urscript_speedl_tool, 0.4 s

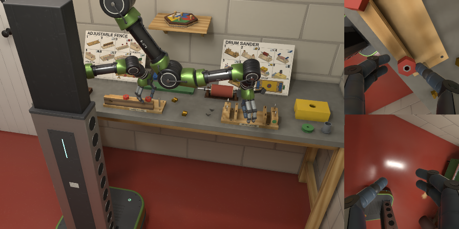R 339 903 1204, 11 93 -34, 13 -35 -93, 50, tips 0 -34 145, 12 33 147, -12 33 147. L -149 1008 1532, 0 100 1, 79 0 61, 46, tips 0 33 146, 12 -28 146, -12 -32 146. Base. Camera 1102, 0 59 81, 100 1 0

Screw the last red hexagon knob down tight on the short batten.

speedl(in_tool([-0.001, 0.001, 0.000, 0.00, 0.00, 0.00]), a=5) # right
rq_move(153) # right
set_thumb([0.000, 0.000, 0.000]) # right
set_index([0.000, 0.000, 0.000]) # right
set_middle([0.000, 0.000, 0.000]) # right
speedl(in_tool([-0.007, -0.081, 0.001, 0.00, 0.00, 0.00]), a=5) # left
rq_move(0) # left
set_thumb([0.000, 0.122, -0.018]) # left
set_index([0.000, -0.065, 0.003]) # left
set_middle([0.000, -0.067, 0.002]) # left
set_base([0.000, 0.000, 0.000])
